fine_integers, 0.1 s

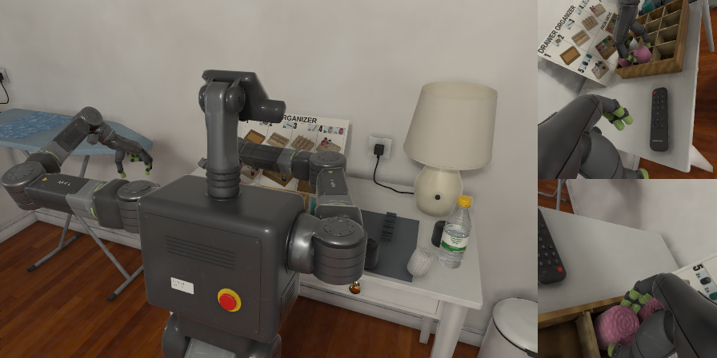R 491 262 79, 0 0 -100, 71 70 0, 45, tips 15 15 124, 23 75 125, 6 74 125, -10 43 56, -22 42 51. L 376 546 167, 0 0 -100, -64 77 0, 61, tips 15 -9 125, 24 -85 126, 6 -85 126, -10 -40 66, -21 -39 60. Camera -473 -321 738, 80 35 -48, 38 -92 -4
49139,26168,7852,-12171,-28936,-22,4457,1532,1452,12420,2322,7460,12526,602,7357,12513,-1005,4301,5565,-2206,4150,5074,37619,54598,16660,-10727,29498,-62,6131,1493,-852,12456,2409,-8477,12552,643,-8488,12550,-975,-3993,6604,-2134,-3920,5967

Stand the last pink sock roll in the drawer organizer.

49254,26078,7608,-12143,-28954,-19,2971,1533,2652,12320,2235,6751,12418,607,6891,12404,-1034,4239,5578,-2159,4154,5109,37628,54568,16675,-10723,29500,-59,6165,1501,-781,12456,2407,-8418,12551,645,-8472,12547,-975,-3994,6555,-2134,-3956,5898
